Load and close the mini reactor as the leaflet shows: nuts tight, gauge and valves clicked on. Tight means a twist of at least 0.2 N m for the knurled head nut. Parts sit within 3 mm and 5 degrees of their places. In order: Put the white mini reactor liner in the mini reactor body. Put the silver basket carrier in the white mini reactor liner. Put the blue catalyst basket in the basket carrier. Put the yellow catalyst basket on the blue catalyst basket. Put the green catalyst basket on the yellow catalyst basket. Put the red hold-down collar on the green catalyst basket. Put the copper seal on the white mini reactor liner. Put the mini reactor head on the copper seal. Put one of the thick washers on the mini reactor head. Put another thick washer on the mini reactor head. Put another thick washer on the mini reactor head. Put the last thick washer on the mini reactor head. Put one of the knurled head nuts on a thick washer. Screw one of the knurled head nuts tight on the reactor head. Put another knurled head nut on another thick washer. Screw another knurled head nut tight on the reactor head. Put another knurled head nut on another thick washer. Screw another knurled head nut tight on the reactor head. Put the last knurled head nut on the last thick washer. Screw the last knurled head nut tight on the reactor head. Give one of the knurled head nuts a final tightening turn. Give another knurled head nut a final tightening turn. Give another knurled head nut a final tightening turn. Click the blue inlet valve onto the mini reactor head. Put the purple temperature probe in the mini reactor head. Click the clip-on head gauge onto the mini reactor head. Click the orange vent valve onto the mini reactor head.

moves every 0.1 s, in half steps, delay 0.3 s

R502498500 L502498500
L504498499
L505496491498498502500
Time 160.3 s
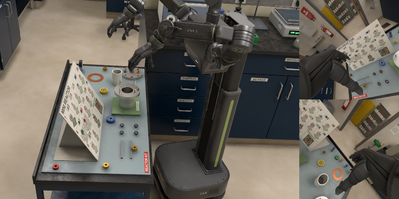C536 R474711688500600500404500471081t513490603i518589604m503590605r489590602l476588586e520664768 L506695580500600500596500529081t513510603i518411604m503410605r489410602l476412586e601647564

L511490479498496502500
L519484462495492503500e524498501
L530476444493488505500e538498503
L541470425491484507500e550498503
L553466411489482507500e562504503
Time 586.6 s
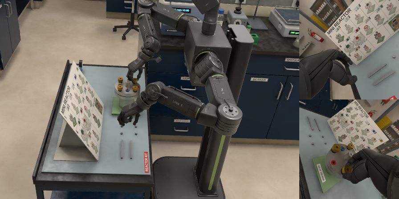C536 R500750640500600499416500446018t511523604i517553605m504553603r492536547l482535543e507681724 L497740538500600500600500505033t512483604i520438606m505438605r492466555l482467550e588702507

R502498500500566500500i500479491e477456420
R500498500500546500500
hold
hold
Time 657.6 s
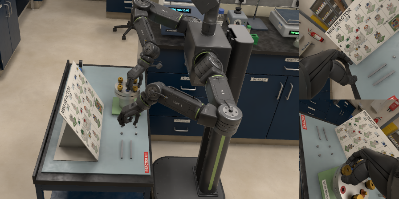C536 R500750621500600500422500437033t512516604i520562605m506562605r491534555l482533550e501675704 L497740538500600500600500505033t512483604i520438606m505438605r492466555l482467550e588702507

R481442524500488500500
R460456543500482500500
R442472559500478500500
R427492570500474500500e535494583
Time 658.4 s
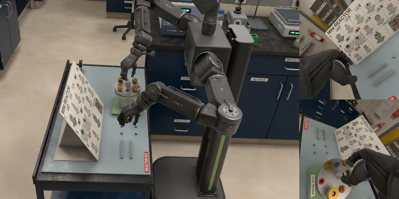C536 R490740630501600500432501427035t512516604i520563605m506563605r491534555l482533550e508668717 L497740538500600500600500505033t512483604i520438606m505438605r492466555l482467550e588702507

hold
hold
R500500504
hold
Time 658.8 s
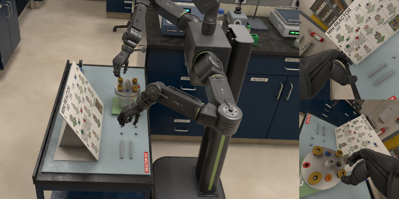C536 R482742639500600500439500420035t512516604i520563605m506563605r491534555l482533550e511668725 L497740538500600500600500505033t512483604i520438606m505438605r492466555l482467550e588702507

hold
R502510502
R502522502
R502532500
R502536502t501502500i500498500m500497500
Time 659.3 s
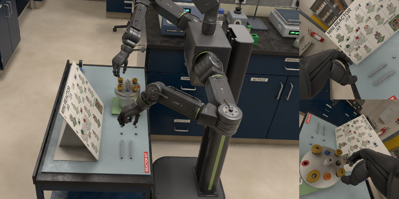C536 R481742639500600500440500420035t512516604i520563605m506563605r491534555l482533550e512669725 L497740538500600500600500505033t512483604i520438606m505438605r492466555l482467550e588702507

R502532502t501504500i500496500m500495500
R502526502
R502516502t500504500i500496500m500495500
Rt500503500i500496500m500495500
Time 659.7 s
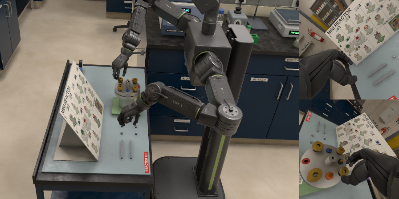C536 R481747639500600500440500420033t512517604i520562605m506562605r491534555l482533550e510671725 L497740538500600500600500505033t512483604i520438606m505438605r492466555l482467550e588702507

Rt500503500i500496500m500495500
Rt500503500i500496500m500495500
Rt500499500i500496500m499500500
R502500502i500496500
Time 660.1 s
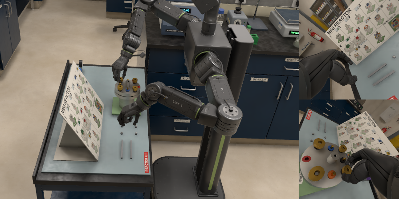C536 R481749639500600500440500420023t513521604i520557605m506556605r491534555l482533550e509674725 L497740538500600500600500505033t512483604i520438606m505438605r492466555l482467550e588702507

Rt500501500i500499500m500498499
Rt501512498i499496499m500493498r500500499
Rt502521494i499492497m500489496r500500498l500500498
Rt502521494i499491497m499489496l501500498
Rt501521493i498490497m499488495r500500498
Rm500487495r500500498l501500498
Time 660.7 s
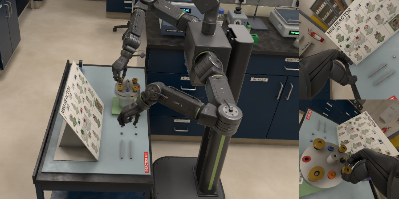C536 R481750639500600500440500420019t513522604i520553605m505554605r491534554l482533549e509674725 L497740538500600500600500505033t512483604i520438606m505438605r492466555l482467550e588702507

R500500502500512500500t502522493m500487495r500500498
R500500504500534500500t502523492i499490496r500500498l500500498e495506492
R500500504500556500500m499487494r500500498l500500498
R500498502500570500500t502525491i498489496m499486494r500500498
R500498502498576502500t503527489i498488496m499484493r500500498l500501498
R500498504498576502500t504528488i498488495m499483492r500501498
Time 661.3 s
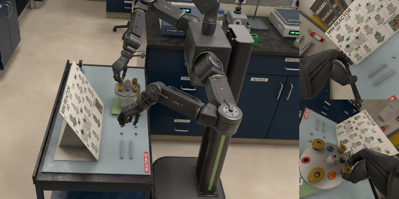C536 R481750639500600500435500424018t513523604i520552605m505554606r492534551l482533546e509675725 L497740538500600500600500505033t512483604i520438606m505438605r492466555l482467550e588702507

R500498504498564502500
Rr500501499l500501499
R500498504500520500500
R501498506t508528488i498490496r500501499
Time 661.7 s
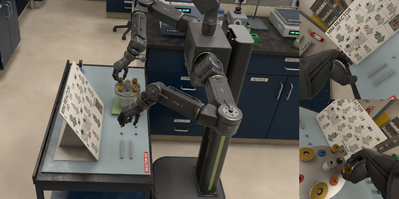C536 R481750639500600500411500454017t511523604i520551605m505555606r492534549l482534544e506677721 L497740538500600500600500505033t512483604i520438606m505438605r492466555l482467550e588702507

hold
hold
R500498504500524500500t507530487i496487495m501482491e493486475
R500498502500546500500t507532485i496485494m501481490e488466445
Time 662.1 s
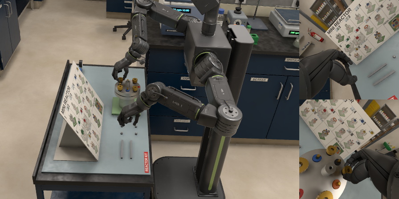C536 R481750639500600500404500470017t510523604i521550604m504554606r492535548l482535543e505678718 L497740538500600500600500505033t512483604i520438606m505438605r492466555l482467550e588702506

R500498502500566500500t508532485e486450423
R502498502500568500500e489446415
R502498504500552500500
Rt513533484m495478489
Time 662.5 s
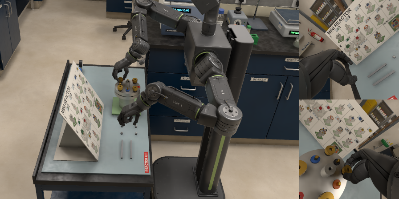C536 R481750639500600500402500480017t510523604i521552605m507555606r492536547l482535543e504677715 L497740538500600500600500505033t512483604i520438606m505438605r492466555l482467550e588702507

R503498508500514500500t516533485
hold
Rt516533484m501481490
hold
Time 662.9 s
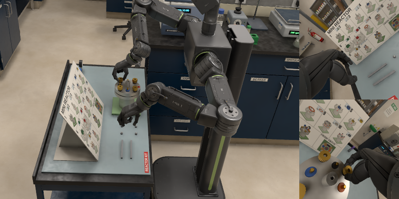C536 R481750638500600500400500510016t506524603i521550604m507556606r492536547l482535543e503670704 L497740538500600500600500505033t512483604i520438606m505438605r492466555l482467550e588702507

R500498504500514500500i496484493m505484492e502486478
R500498504500536500500e503470449
R500498504500544500500e503466439
R502498500500534500500t512533484i496481492m498482491
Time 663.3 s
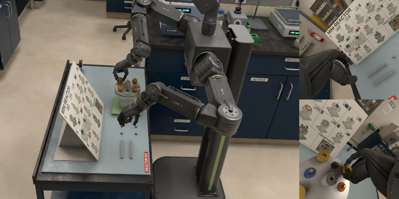C536 R481750639500600500401500512015t509524604i521551605m499552604r492536547l482535543e502670704 L497740538500600500600500505033t512483604i520438606m505438605r492466555l482467550e588702507

hold
hold
hold
Rt513534483i493481491
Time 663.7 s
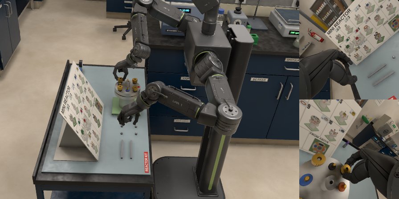C536 R481750640500600500405500530017t511523604i522553605m508553605r492536547l482535543e503666697 L497740539500600500600500505033t512483604i520438606m505438605r492466555l482467550e588702507

Rt510526489i493484493m500488494
Rt504509498i497495499m500496499
Rt500499500i500501500m500501500
Ri502501500m499501500
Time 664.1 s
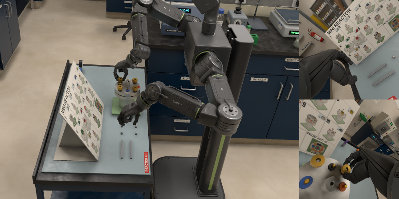C536 R481750640500600500406500533016t511524604i525552605m505551605r492536547l482535543e503665696 L497740538500600500600500505033t512483604i520438606m505438605r492466555l482467550e588702507

Rt501499500i501502500m500501500
Rt501499500i501502500m500502500
Rt502496500i500505500m500505500r500500501l500500501
Rt503494500i498507500m500508499r500498503l500499503
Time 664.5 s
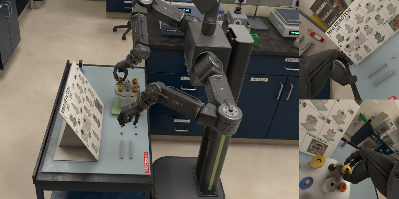C536 R481750640500600500406500533020t510521604i524554605m505554605r492536547l482535543e503665696 L497740538500600500600500505033t512483604i520438606m505438605r492466555l482467550e588702507

Rt502496500r500499505
Rt501499500i497504500m500503500r500499503l501499504
Rr500500502l500500503
Ri498500500r500500502
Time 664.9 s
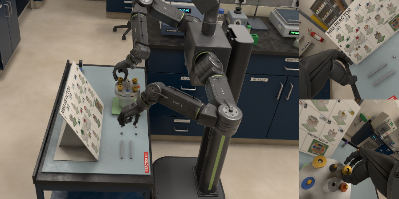C536 R481750639500600500405500533029t512517604i524559605m505559605r492535548l482535544e503665696 L497740538500600500600500505033t512483604i520438606m505438605r492466555l482467550e588702507

Ri499500500l500500501
Rr500500502l500500501
hold
Rr500500502l501499501
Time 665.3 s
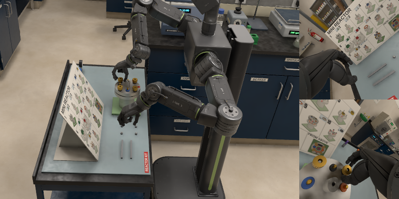C536 R481750639500600500405500533034t512516604i520562605m505562605r492534553l482534548e503665696 L497740538500600500600500505033t512483604i520438606m505438605r492466555l482467550e588702507

Rl501499501
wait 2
R502500502500466500500e510484515
R502500502500430500500
R502498502500402500500e521480568
R504498502500392500500
R504498502500388500500e519522601
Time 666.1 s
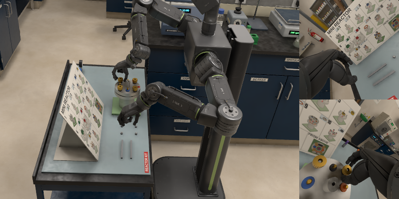C536 R481750639500600500404500529033t512516604i520562605m505562605r492534555l482533550e503665696 L497740538500600500600500505033t512483604i520438606m505438605r492466555l482467550e588702507

R504498502500386500500t500502500i500497500m500497500e518542607
R502498504498386500500t500505500i500495500m500495500e519550601
R502498504498392500500m500495500e519538578
R500498504496420500500t500504500i500495500m500495500
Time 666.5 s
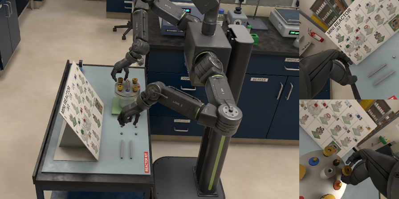C536 R481750639500600501403501475033t512516604i520562605m505562605r492534555l482533550e506663708 L497740538500600500600500505033t512483604i520438606m505438605r492466555l482467550e588702507

Rt500504500i500495500m500495500
Ri500495500m501500500
Rt500499500i500495500
Rt500505499i499498499m500496498
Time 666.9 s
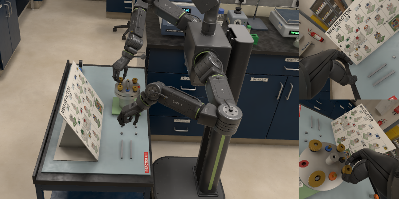C536 R481750639501600501434501425024t513521604i520557605m505557606r492534555l482533550e509669721 L497740538500600500600500505033t512483604i520438606m505438605r492466555l482467550e588702507

Rt501517495i498493497m499490496r500500498l500500498
Rt502523493i498491497m499488496
Rt502521493m500490496r500500497
Rt502523492i499490497m500489496l501500498
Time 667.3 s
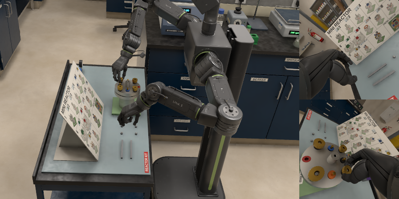C536 R481750639501600500440500420021t513521605i520553606m506556605r492534555l482533550e510669722 L497740538500600500600500505033t512483604i520438606m505438605r492466555l482467550e588702507

Rt502526490i498489496m500487495r500500498
Rr500500498l500500498
Rt503528489i498488495m499486494r500500498l500500498
R502498502500512502500t503528488r500500498
R500498502500534500500r500500498l500501498
R500498502500556502500r499500498
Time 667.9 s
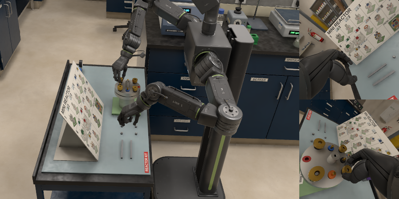C536 R481750639501600500440500420018t513523604i520552605m506555605r492534551l483533546e510669722 L497740538500600500600500505033t512483604i520438606m505438605r492466555l482467550e588702507

R500498502500570502500
R498498502500562502500
R498498502498542502500t507528489i497489496m498484493r500501499l500501499
hold
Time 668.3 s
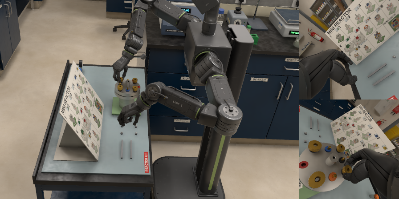C536 R481750639501600500426501433017t510524604i521551605m506556605r492534549l482534544e509672722 L497740538500600500600500505033t512483604i520438606m505438605r492466555l482467550e588702507

Rt511528489r500501499
hold
Rt512528488r500501499
R498498504500504500500
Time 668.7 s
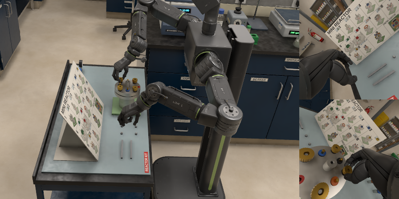C536 R481750639500600500413500451016t507524604i521551604m504555605r492535548l482535543e507675720 L497740538500600500600500505033t512483604i520438606m505438605r492466555l482467550e588702507

R498498504500524500500
R498498504500542500500t513528488r500501500e489494469
R498498504500540500500
hold
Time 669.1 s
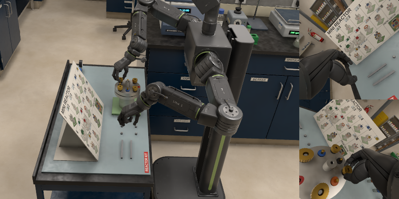C536 R481750639500600500412500453017t508524604i521551605m504555605r492535547l482535543e507675720 L497740538500600500600500505033t512483604i520438606m505438605r492466555l482467550e588702507

hold
R499498506500506500500t516528488i496489496m500484493
hold
Rt517528487i496488495
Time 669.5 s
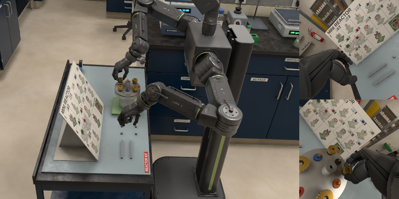C536 R481750638500600500405500469016t506524603i521550604m504555605r492536547l482535543e505675716 L497740538500600500600500505033t512483604i520438606m505438605r492466555l482467550e588702506

hold
R500498502502514500500t516533484i497484493m500484492
R502498500502536500500i497482492
R502498500500544500500t514534483e487492457
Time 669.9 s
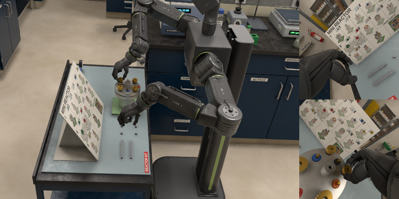C536 R481750639500600499405500470017t509523604i520553605m504553605r492536547l482535543e505675716 L497740538500600500600500505033t512483604i520438606m505438605r492466555l482467550e588702506

R502498500500534500500
R504498500500520500500
Rt518534483
hold
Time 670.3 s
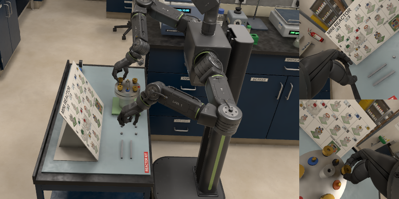C536 R481750639500600500401500486017t508523604i520552605m506553605r492536547l482535543e504675713 L497740538500600500600500505033t512483604i520438606m505438605r492466555l482467550e588702507

hold
R502498500500524500500e497480468
R502498500500544500500e496464444
R502498500500544500500
